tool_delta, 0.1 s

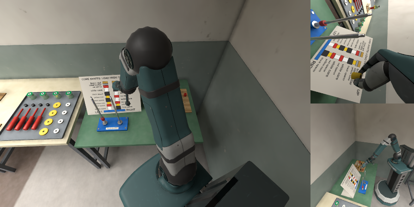R -189 618 608, 21 77 61, -94 0 33, 6, tips 15 31 124, 16 60 125, 6 44 67. Base. Head -36 52. Camera 1645, 0 78 62, 100 0 0

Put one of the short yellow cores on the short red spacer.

R514540459493500491494t501506498i501495499m500500500 B500500500
